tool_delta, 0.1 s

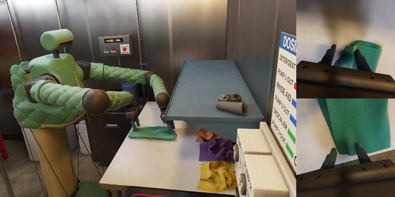R -131 721 1445, 21 98 -6, -30 0 -95, 52. L 99 723 1374, 23 97 -7, -28 -1 -96, 52. Base. Camera 1646, -3 34 94, 100 8 0

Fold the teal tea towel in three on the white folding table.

R503500487500500500500 L502500486500500500500 B500500500
